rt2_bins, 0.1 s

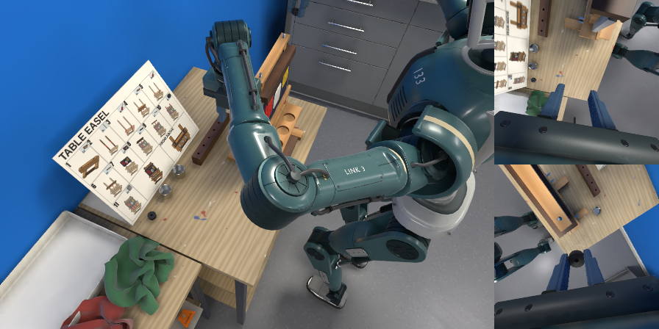R 496 -81 429, 3 13 -99, 99 -14 1, 24. L 419 303 365, 0 0 -100, -97 -25 0, 40. Base. Camera 89 699 921, 34 -46 -82, -80 -60 1

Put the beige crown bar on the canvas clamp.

0 127 135 130 123 128 133 254 125 139 115 128 128 128 162 128 128 128
